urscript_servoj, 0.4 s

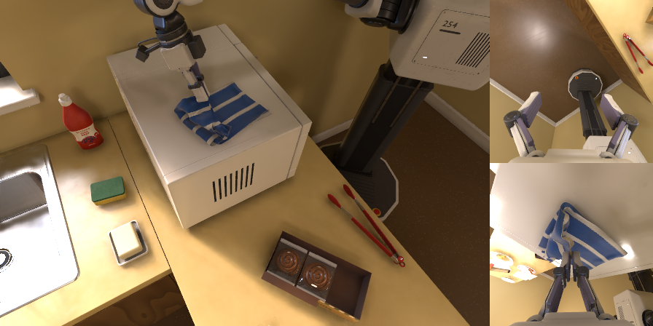R joints 130 45 30 -6 -99 47, 559 -634 348, 9 37 -93, -99 -9 -13, 3. L joints 155 0 86 0 -69 0, 564 247 400, 0 0 -100, 0 -100 0, 96. Torso joints 774. Camera 1034 -418 844, -54 -12 -84, -27 96 4
servoj([2.2663, 0.7775, 0.5256, -0.1090, -1.7276, 0.8287]) # right
rq_move(248) # right
servoj([2.7060, 0.0028, 1.5018, -0.0019, -1.2026, -0.0005]) # left
rq_move(0) # left
set_torso([0.774])

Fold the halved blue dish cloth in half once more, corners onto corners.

servoj([2.4460, 0.8489, 0.7852, -0.2262, -1.7273, 0.9441]) # right
servoj([2.7070, 0.0032, 1.5030, -0.0022, -1.2019, -0.0006]) # left
